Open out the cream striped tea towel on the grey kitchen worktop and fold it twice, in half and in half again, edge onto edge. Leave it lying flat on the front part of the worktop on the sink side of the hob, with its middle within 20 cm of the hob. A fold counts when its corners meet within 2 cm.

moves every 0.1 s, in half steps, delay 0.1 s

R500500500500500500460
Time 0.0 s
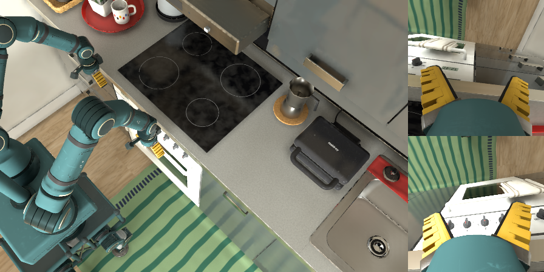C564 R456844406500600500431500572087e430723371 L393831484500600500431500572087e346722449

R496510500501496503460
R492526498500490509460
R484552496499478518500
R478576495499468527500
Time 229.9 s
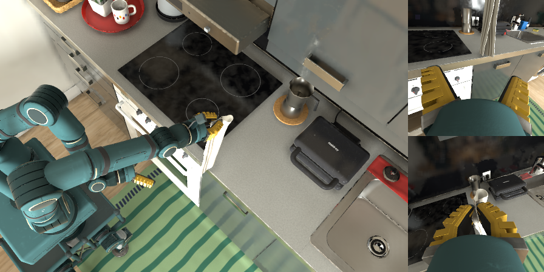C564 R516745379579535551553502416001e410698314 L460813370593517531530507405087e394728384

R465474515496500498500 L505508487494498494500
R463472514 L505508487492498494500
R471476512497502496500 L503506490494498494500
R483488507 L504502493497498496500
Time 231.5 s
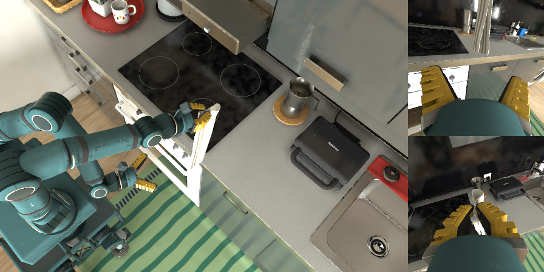C564 R507738383580534549553499415001e399695318 L462815366594514532533500405087e397732380

hold
hold
hold
hold
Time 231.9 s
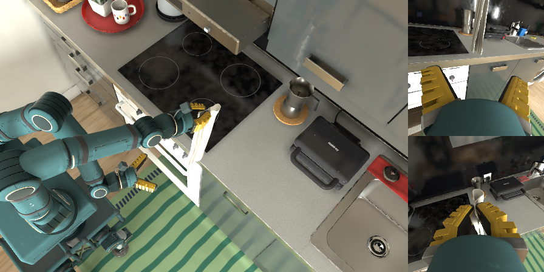C564 R507738383580534549553499415001e399695318 L462815366594514532533500405087e397732380

hold
hold
hold
hold
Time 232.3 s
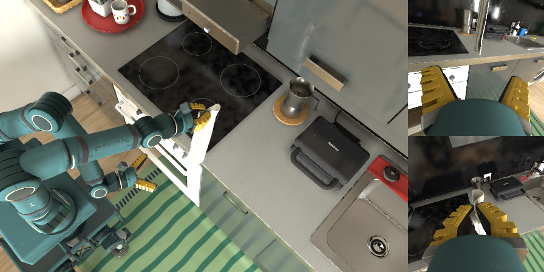C564 R507738383580534549553499415001e399695318 L462815366594514532533500405087e397732380

hold
hold
hold
hold
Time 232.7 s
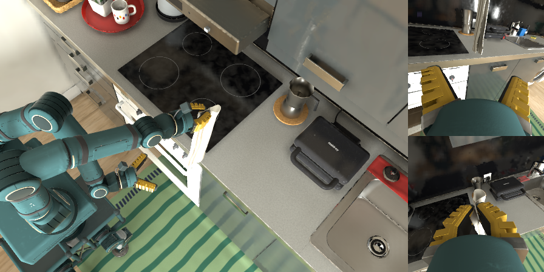C564 R507738383580534549553499415001e399695318 L462815366594514532533500405087e397732380

hold
hold
hold
hold
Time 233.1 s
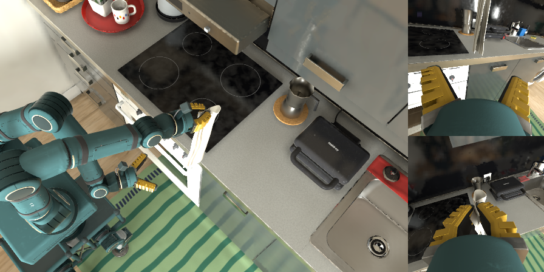C564 R507738383580534549553499415000e398695318 L462815366594514532533500405087e397732380

hold
hold
hold
hold
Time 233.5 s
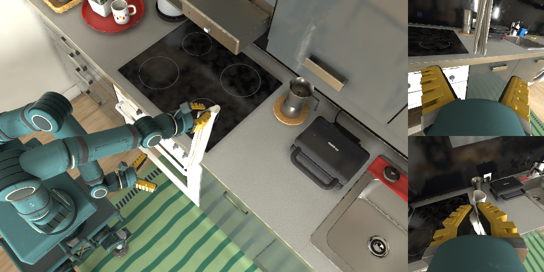C564 R507738383580534549553499415001e399695318 L462815366594514532533500405087e397732380

hold
hold
hold
hold
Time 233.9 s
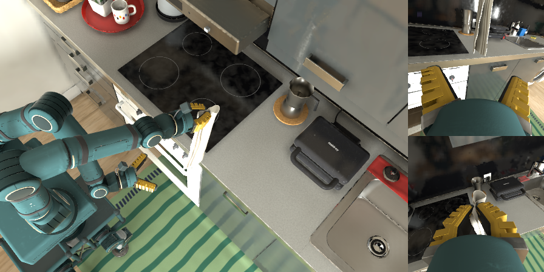C564 R507738382580534549552499415001e399695318 L462815366594514532533500405087e397732380

hold
hold
hold
hold
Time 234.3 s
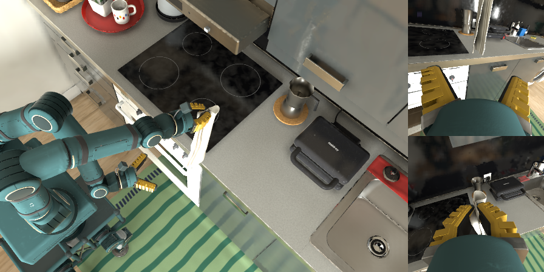C564 R507738383580534549553499415001e398695318 L462815366594514532533500405087e397732380

hold
hold
hold
hold
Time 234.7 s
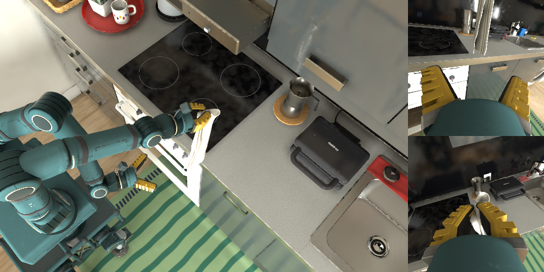C564 R507738382580534549553499415001e398695318 L462815366594514532533500405087e397732380

hold
hold
hold
hold
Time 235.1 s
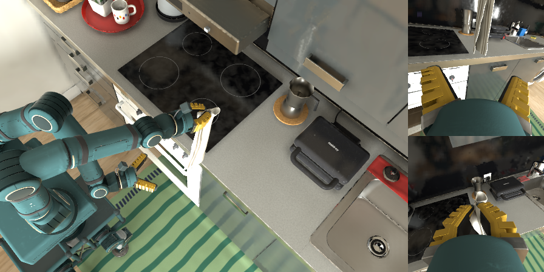C564 R507738383580534549553499415001e399695318 L462815366594514532533500405087e397732380

hold
hold
hold
hold
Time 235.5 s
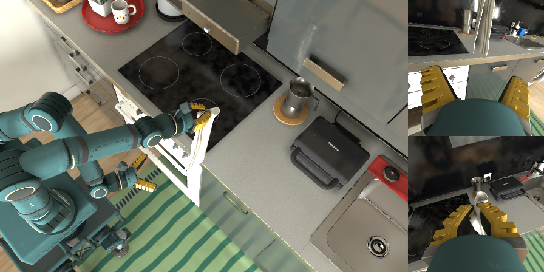C564 R507738383580534549553499415001e399695318 L462815366594514532533500405087e397732380

hold
hold
hold
hold
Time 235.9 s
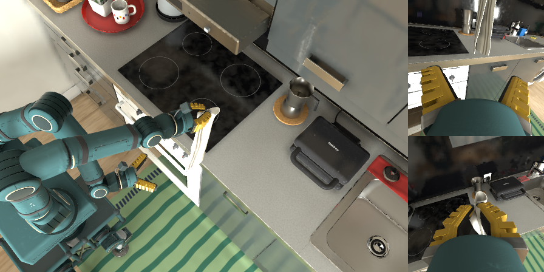C564 R507738383580534549553499415001e398695318 L462815366594514532533500405087e397732380

hold
hold
hold
hold
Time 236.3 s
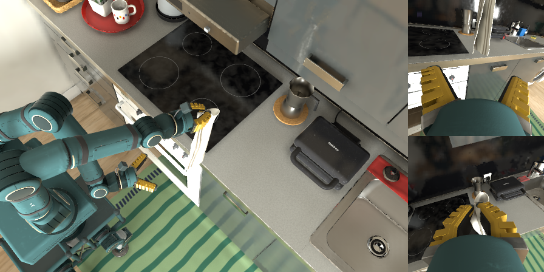C564 R507738383580534549553499415000e399695318 L462815366594514532533500405087e397732380

hold
hold
hold
hold
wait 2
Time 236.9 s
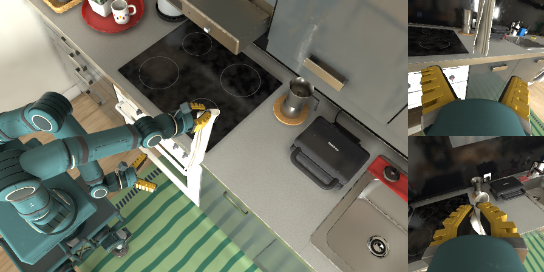C564 R507738382580534549552499415000e398695318 L462815366594514532533500405087e397732380

hold
hold
hold
hold
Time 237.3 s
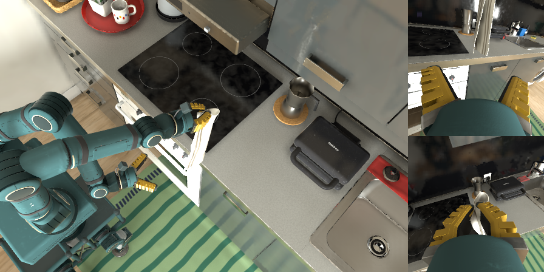C564 R507738383580534549553499415000e398695318 L462815366594514532533500405087e397732380

hold
hold
hold
hold
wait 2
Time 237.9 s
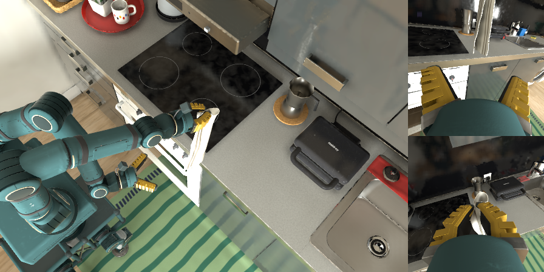C564 R507738383580534549553499415000e399695318 L462815366594514532533500405087e397732380

hold
hold
hold
hold
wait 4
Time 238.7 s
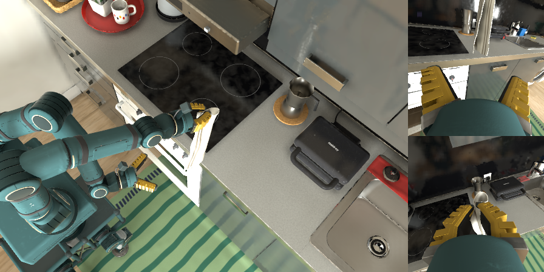C564 R507738383580534549553499415000e399695318 L462815366594514532533500405087e397732380

hold
hold
hold
hold
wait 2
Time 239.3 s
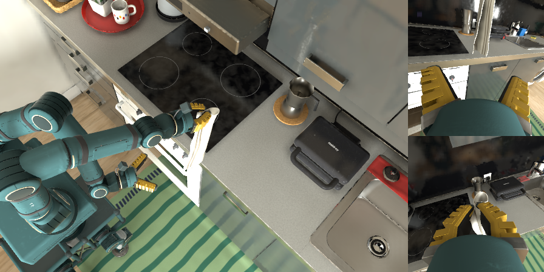C564 R507738383580534549553499415000e398695318 L462815366594514532533500405087e397732380

hold
hold
hold
hold
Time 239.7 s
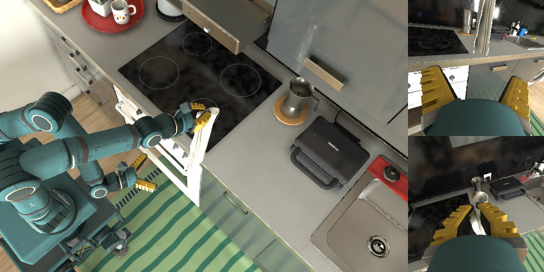C564 R507738383580534549553499415000e399695318 L462815366594514532533500405087e397732380

hold
hold
hold
hold
hold
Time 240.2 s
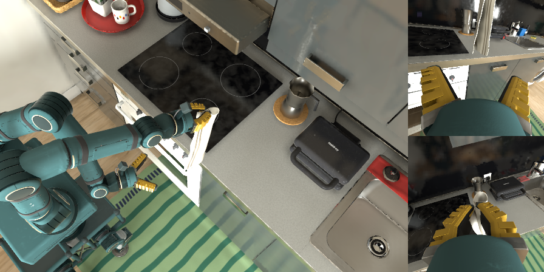C564 R507738383580534549553499415000e399695318 L462815366594514532533500405087e397732380

hold
hold
hold
hold
hold
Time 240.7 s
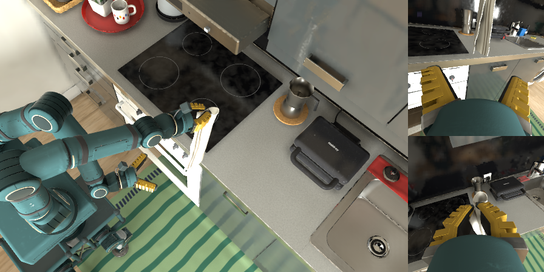C564 R507738383580534549553499415000e399695318 L462815366594514532533500405087e397732380

hold
hold
hold
hold
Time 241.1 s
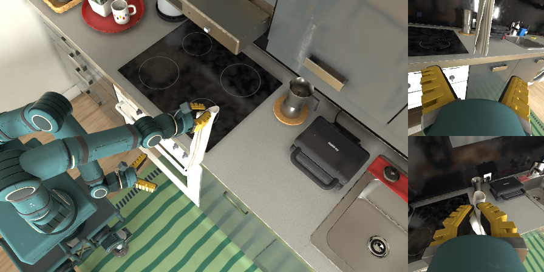C564 R507738383580534549553499415000e399695318 L462815366594514532533500405087e397732380

hold
hold
hold
hold
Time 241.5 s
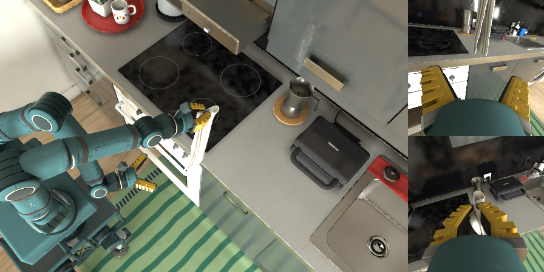C564 R507738383580534549553499415000e399695318 L462815366594514532533500405087e397732380

hold
hold
hold
hold
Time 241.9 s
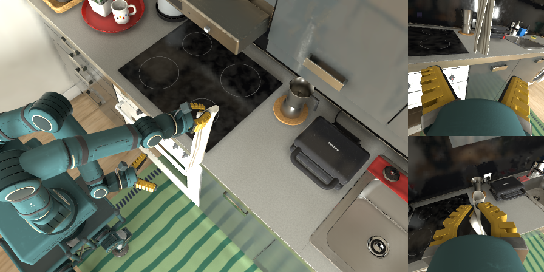C564 R507738383580534549553499415000e399695318 L462815366594514532533500405087e397732380

hold
hold
hold
hold
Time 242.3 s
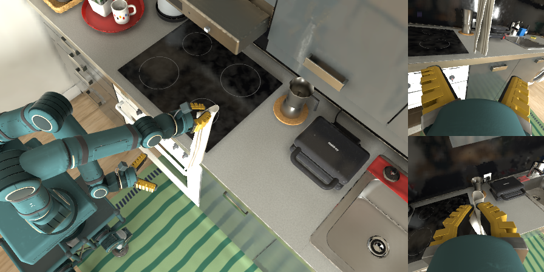C564 R507738383580534549553499415001e399695318 L462815366594514532533500405087e397732380

hold
hold
hold
hold
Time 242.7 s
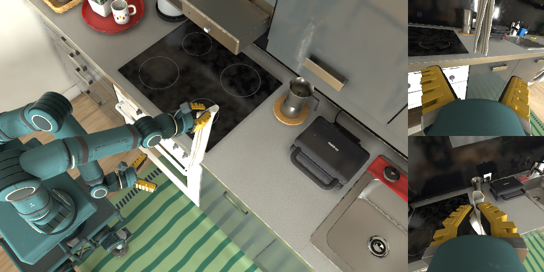C564 R507738383580534549553499415001e399695318 L462815366594514532533500405087e397732380

hold
hold
hold
hold
hold
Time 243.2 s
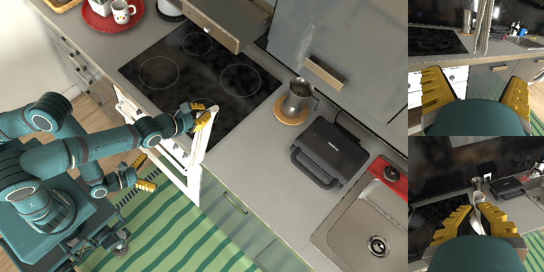C564 R507738383580534549553499415001e399695318 L462815366594514532533500405087e397732380

hold
hold
hold
hold
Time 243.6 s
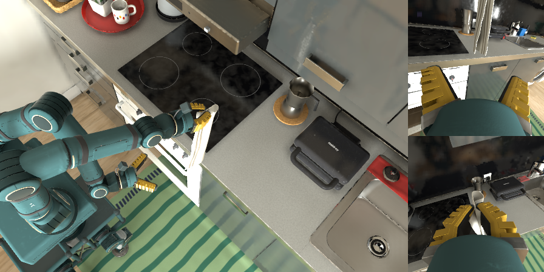C564 R507738383580534549553499415001e399695318 L462815366594514532533500405087e397732380

hold
hold
hold
hold
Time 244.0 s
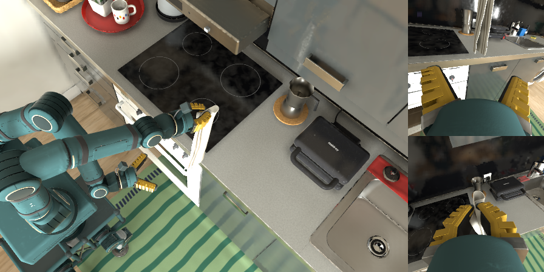C564 R507738383580534549553499415001e399695318 L462815366594514532533500405087e397732380

hold
hold
hold
hold
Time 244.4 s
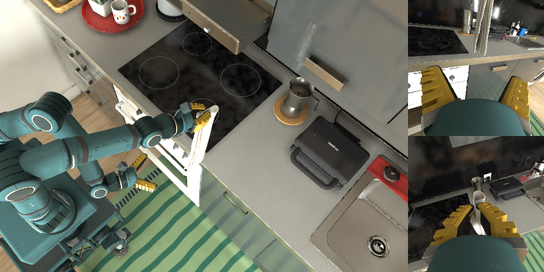C564 R507738383580534549553499415001e398695318 L462815366594514532533500405087e397732380

hold
hold
hold
hold
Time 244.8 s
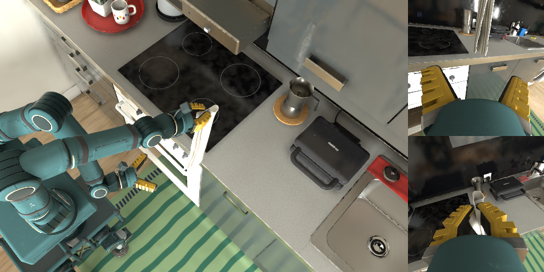C564 R507738383580534549553499415001e399695318 L462815366594514532533500405087e397732380

hold
hold
hold
hold
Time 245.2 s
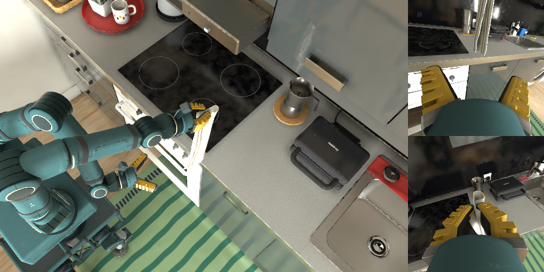C564 R507738383580534549553499415001e399695318 L462815366594514532533500405087e397732380

hold
hold
hold
hold
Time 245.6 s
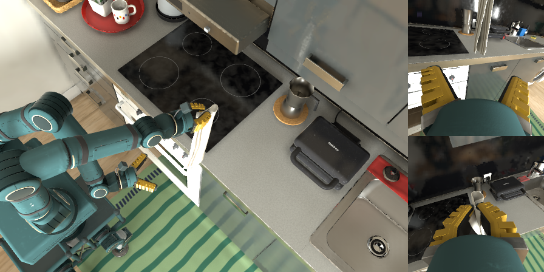C564 R507738383580534549553499415001e399695318 L462815366594514532533500405087e397732380

hold
hold
hold
hold
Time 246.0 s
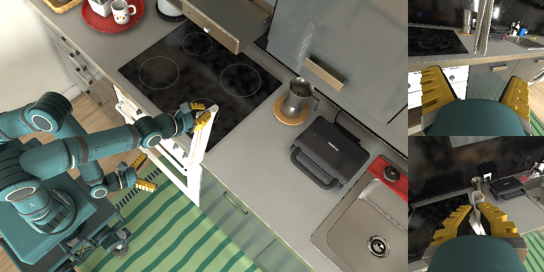C564 R507738383580534549553499415001e399695318 L462815366594514532533500405087e397732380

hold
hold
hold
hold
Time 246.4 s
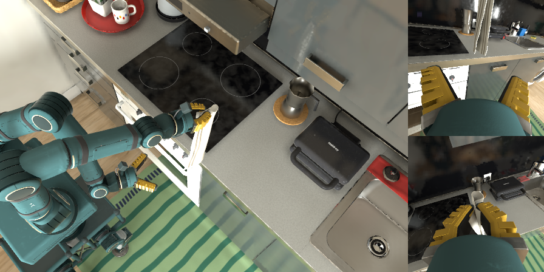C564 R507738383580534549553499415001e399695318 L462815366594514532533500405087e397732380

L502500501500502500460
L509502505500506500460
L518506512502512501460
L534510521504520502500e511512551
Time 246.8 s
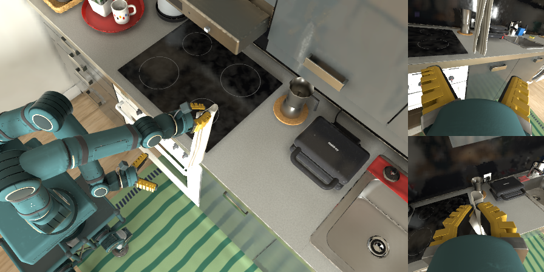C564 R507738382580534549553499415001e399695318 L463815367594514530530500405087e397732381

L547512527506528501460e516522584
L552514535506532501460e513528593
L553514533504534500473e508528591
R500500500 L551512527504530500500e505528580
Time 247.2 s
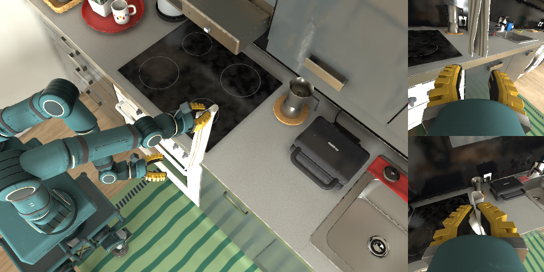C564 R507738383580534549553499415001e398695318 L472818373598514512512505401048e399735395

L548510526504524500500e505524559
L543508521
L540506515500508500500
L530504507
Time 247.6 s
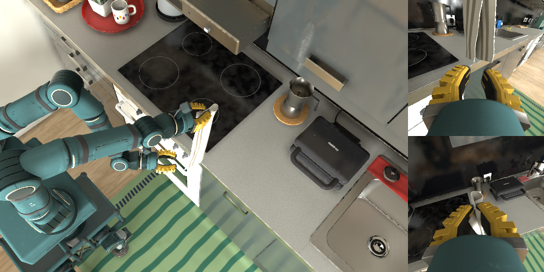C564 R507738383580534549553499415001e399695318 L482820377599514499498507400023e400740406

L521500507
L511500501
L503500499
hold
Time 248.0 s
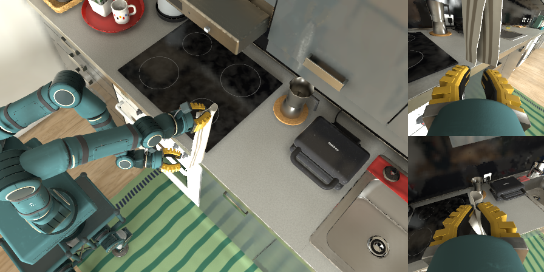C564 R507738383580534549553499415001e399695318 L486820378599514498497507400023e401742408

hold
hold
hold
hold
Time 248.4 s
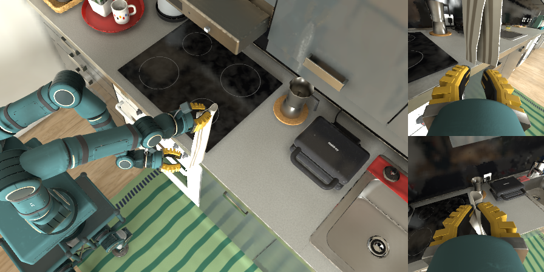C564 R507738383580534549553499415001e399695318 L486820378599514498497507400023e401742408

hold
hold
hold
hold
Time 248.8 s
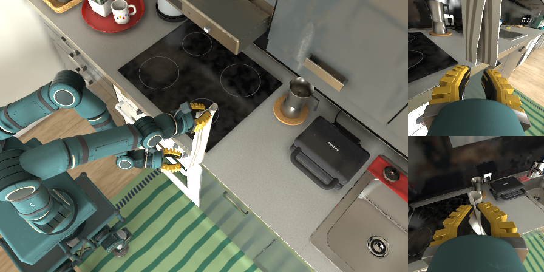C564 R507738383580534549553499415001e399695318 L486820378599514498497507400023e401742408

hold
hold
hold
hold
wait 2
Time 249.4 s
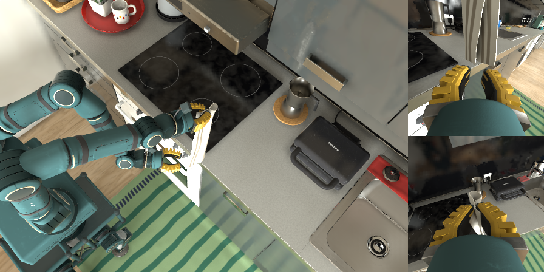C564 R507738383580534549553499415001e399695318 L486820378599514498497507400023e401742408

hold
hold
hold
hold
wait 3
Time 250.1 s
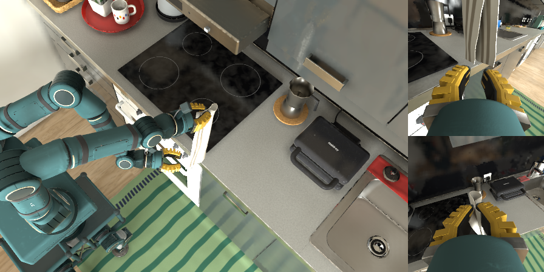C564 R507738383580534549553499415001e399695318 L486820378599514498497507400023e401742408

hold
hold
hold
hold
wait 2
